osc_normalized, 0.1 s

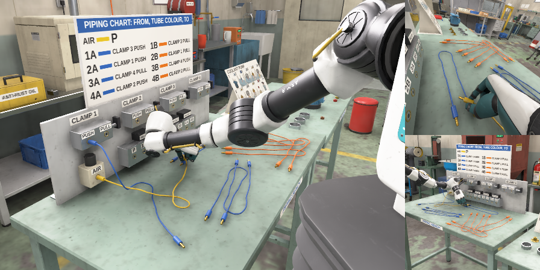R 233 -752 23, 5 -42 -91, -99 -12 0, 0, tips 16 37 125, 16 55 126, 6 44 65, -10 42 58, -22 41 52. Base. Camera 374 247 528, -18 -91 -38, -98 20 1

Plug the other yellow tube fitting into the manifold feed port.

[-0.001, 0.002, 0.013, 0.000, 0.000, 0.000, 0.99, 0.000, 0.000, 0.000, 0.000, 0.006, 0.000, 0.000, 0.000, 0.000, 0.000, 0.000, 0.000, 0.000, 0.000, 0.000, 0.000, 0.000, 0.000]
